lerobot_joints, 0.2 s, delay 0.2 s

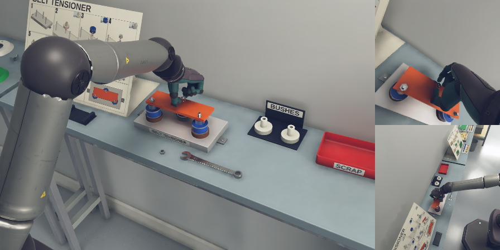R joints 19 33 25 86 -27 30 18, 661 4 955, -2 0 -100, 100 -1 -2, 9, tips 18 30 107, 18 64 108, 7 43 74, -10 40 64, -22 39 59. Torso joints 606. Base. Camera -100 -523 1641, 64 43 -64, 52 -85 -6
{"j1.pos": 18.8, "j2.pos": 32.7, "j3.pos": 25.2, "j4.pos": 86.1, "j5.pos": -26.5, "j6.pos": 29.8, "j7.pos": 18.4, "grip.pos": 9, "thumb_x.pos": 18.0, "thumb_y.pos": 30.0, "thumb_z.pos": 106.5, "index_x.pos": 17.9, "index_y.pos": 63.9, "index_z.pos": 108.0, "middle_x.pos": 6.6, "middle_y.pos": 43.4, "middle_z.pos": 73.6, "ring_x.pos": -10.2, "ring_y.pos": 39.9, "ring_z.pos": 64.3, "little_x.pos": -21.6, "little_y.pos": 38.9, "little_z.pos": 58.6, "t1.pos": 606.2, "forward.pos": 0.0, "left.pos": 0.0, "turn_left.pos": 0.0}

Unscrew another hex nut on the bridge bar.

{"j1.pos": -11.0, "j2.pos": 36.1, "j3.pos": -2.7, "j4.pos": 76.5, "j5.pos": -38.3, "j6.pos": 55.9, "j7.pos": 82.5, "grip.pos": 9, "thumb_x.pos": 17.9, "thumb_y.pos": 30.0, "thumb_z.pos": 106.5, "index_x.pos": 17.8, "index_y.pos": 63.4, "index_z.pos": 108.0, "middle_x.pos": 6.6, "middle_y.pos": 43.4, "middle_z.pos": 74.0, "ring_x.pos": -10.2, "ring_y.pos": 39.9, "ring_z.pos": 66.0, "little_x.pos": -21.3, "little_y.pos": 39.1, "little_z.pos": 59.3, "t1.pos": 606.4, "forward.pos": 0.0, "left.pos": -0.2, "turn_left.pos": 0.0}
